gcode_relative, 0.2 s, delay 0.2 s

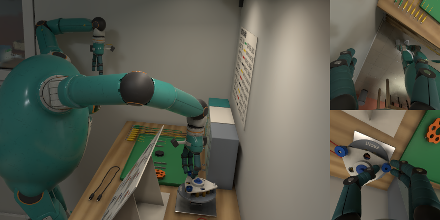R 450 -384 101, 0 0 -100, 2 100 0, 23, tips 0 -21 146, 12 20 146, -12 20 146. L 253 375 298, 0 0 -100, 0 -100 0, 126, tips 0 75 145, 12 -74 147, -12 -74 147. Base. Camera -59 -1386 691, 35 88 -31, 94 -34 7

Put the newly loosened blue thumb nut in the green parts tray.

T1 G91 G1 X0.0 Y0.0 Z0.0 A0.0 B0.0 C0.4 S16.2
T1 M100 (thumb) 0.0 4.6 0.0
T1 M100 (index) 0.0 -5.8 0.1
T1 M100 (middle) 0.0 -3.4 0.1
